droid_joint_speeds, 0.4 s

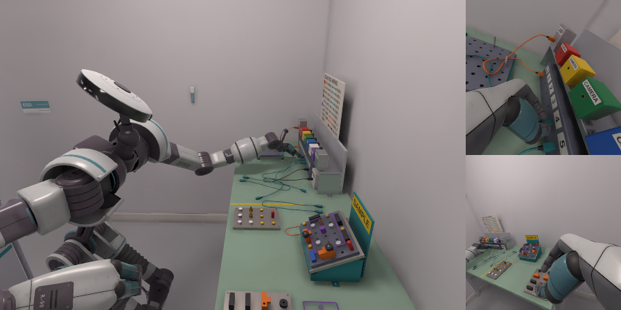R joints 118 118 -68 110 149 -73 -5, 395 -534 408, -6 70 -71, 97 21 13, 13, tips 22 34 153, 23 81 155, 8 54 93. L joints 54 49 7 72 20 -58 109, 821 838 54, 83 -6 -56, 12 -95 29, 0, tips 23 -46 152, 25 -73 154, 9 -55 78. Torso joints 391. Base. Camera 653 -847 786, -15 91 -40, 99 14 -4

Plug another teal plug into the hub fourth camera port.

[0.00, 0.01, 0.00, 0.00, 0.00, 0.00, 0.00, 0.89, 0.000, 0.000, 0.000, 0.000, 0.000, 0.000, 0.000, 0.000, 0.000, -0.04, 0.02, 0.03, 0.04, 0.02, -0.02, 0.00, 1.00, -0.009, 0.051, 0.017, -0.008, -0.056, 0.021, 0.000, 0.000, 0.000, 0.000, 0.000, 0.000, -0.003]
